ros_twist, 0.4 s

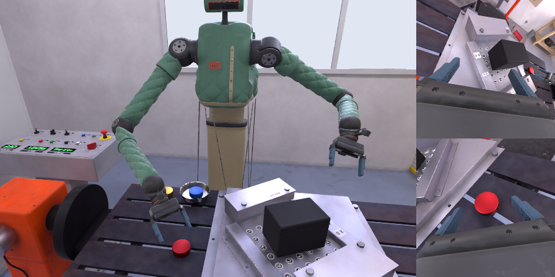R 863 -100 65, 58 57 -58, 70 -71 0, 110. L 628 546 261, 79 -20 -57, -1 -95 32, 110. Camera 1592 156 793, -90 -15 -41, -16 99 -2

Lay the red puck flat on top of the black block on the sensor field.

right_twist: {linear: {x: -0.002, y: 0.001, z: 0.001}, angular: {x: 0.01, y: -0.01, z: 0.00}}
right_gripper: {position: 0.110}
left_twist: {linear: {x: -0.004, y: 0.000, z: 0.003}, angular: {x: 0.00, y: 0.00, z: 0.00}}
left_gripper: {position: 0.110}
